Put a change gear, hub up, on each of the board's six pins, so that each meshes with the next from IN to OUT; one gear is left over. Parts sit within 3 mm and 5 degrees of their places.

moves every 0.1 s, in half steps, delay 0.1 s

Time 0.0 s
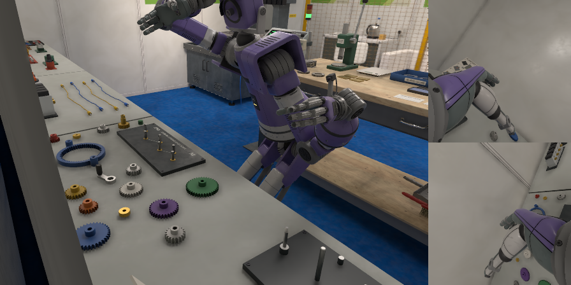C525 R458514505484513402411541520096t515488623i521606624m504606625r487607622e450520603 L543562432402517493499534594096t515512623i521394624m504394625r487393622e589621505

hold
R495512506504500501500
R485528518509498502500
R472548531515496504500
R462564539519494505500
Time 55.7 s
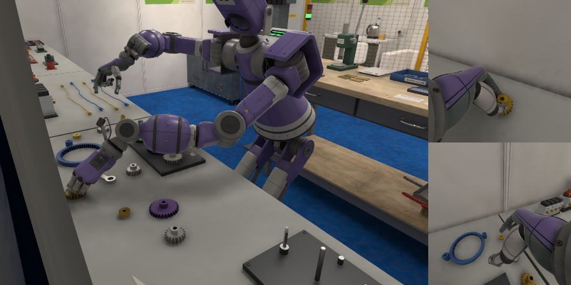C525 R398584552495583444400500509042t515508625i515586626m506543574r490541566e451553648 L401626447443581517529500596011t515472625i515435626m506456574r490460566e511591474

L500476500500502500500t501489496i502511496m500500497r500500497
L501448504500504500500t501485495i502514495e503482482
L506430526500510500500t501486496m500500497r500500497e511484475
L514424551500516500500m500500497r500500497
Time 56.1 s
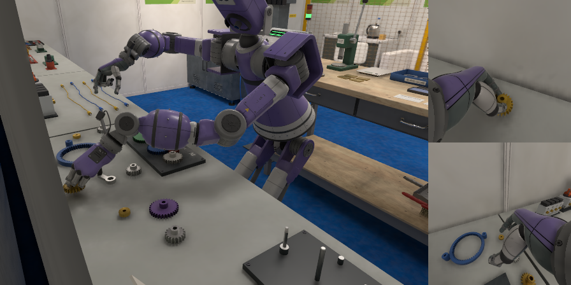C525 R398584552495583444400500509042t515508625i515586626m506543574r490541566e451553648 L401616450444581519532500595009t515470624i515437625m506456571r490460563e512589470

L520446577500520500500i502513496m500500497
L524466594500520500500m500500497r500500497
L526486606502520499500
L528496605502520499500m500500497r500499497e515524503
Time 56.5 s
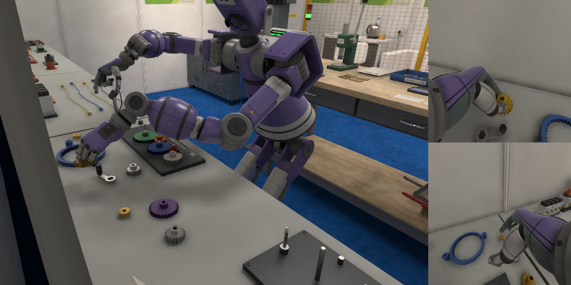C525 R398584552495583444400500509042t515508625i515586626m506543574r490541566e451553648 L407608468447580526545501589009t515470624i516437625m506456568r490460560e516593469

L529500606502522499500e514522504
L529502609500522500500e511522509
L527502610500522500500m500500497r500499498
L526502609502522499500
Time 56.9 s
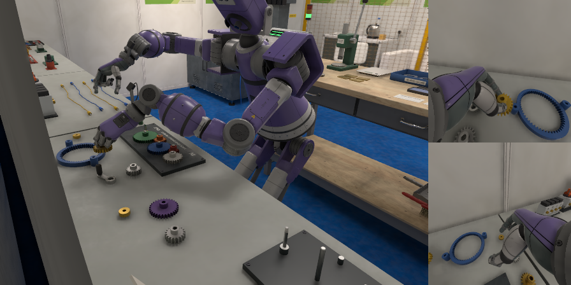C525 R398584552495583444400500509042t515508625i515586626m506543574r490541566e451553648 L413608491451581534558501582009t515470624i516437625m506456565r490458558e518598471

L526500606502520499500
L528500607502520499500
L528500607500522500500e491512523
L528500605500522500500e488508523
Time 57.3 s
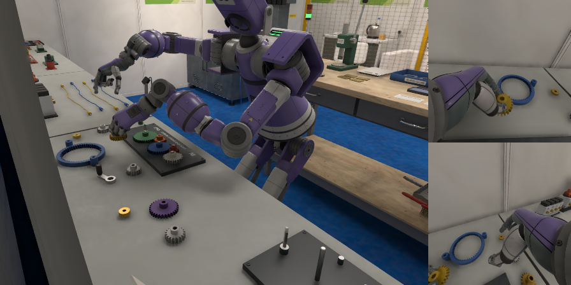C525 R398584552495583444400500509042t515508625i515586626m506543574r490541566e451553648 L420608513457581541569500572009t515470624i516437625m506456563r490458556e517601476

L528500607502520499500e485510528
L526500606502520499500e483510533
L525500604500520500500e483508535
L526502606500520500500e482508538
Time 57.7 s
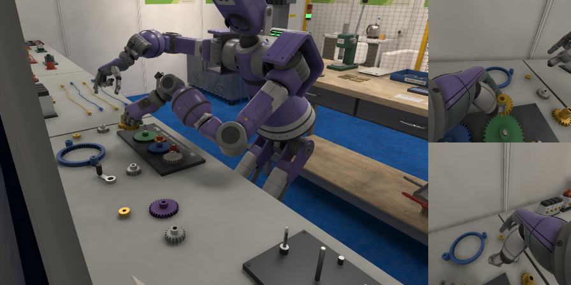C525 R398584552495583444400500509042t515508625i515586626m506543574r490541566e451553648 L426608536464581547579500561009t515470624i516437625m506456563r490458556e514603483

L526506596500518500500
L521510584502518499500
L516516562502514499500
L509518539500510500500
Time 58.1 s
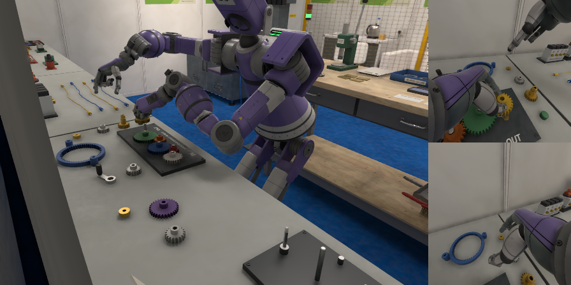C525 R398584552495583444400500509042t515508625i515586626m506543574r490541566e451553648 L431610554470581551586500552009t515470624i516437625m506456563r490458556e511606490

L505512519
hold
hold
hold
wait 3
